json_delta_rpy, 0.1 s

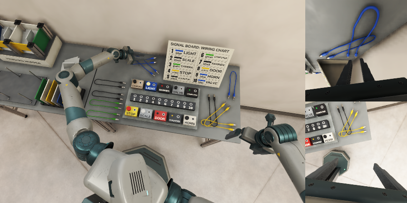R 438 -372 330, 0 0 -100, 0 -100 0, 128. L 786 385 66, 64 -50 -58, 62 79 0, 28. Base. Camera 150 -53 1157, 30 17 -94, 50 -87 0

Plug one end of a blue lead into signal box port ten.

{}
